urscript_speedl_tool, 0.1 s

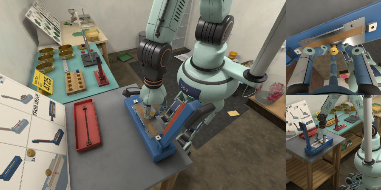R 28 423 357, -1 100 0, 41 0 91, 19, tips 0 -17 146, 15 9 145, -15 9 146. Base. Camera 498, -1 67 74, 100 2 0

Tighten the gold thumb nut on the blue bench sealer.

speedl(in_tool([0.000, 0.000, 0.000, 0.00, 0.00, 0.00]), a=5)
rq_move(247)
set_thumb([0.000, -0.122, 0.074])
set_index([0.149, 0.076, 0.105])
set_middle([-0.148, 0.087, 0.115])
set_base([0.000, 0.000, 0.00])
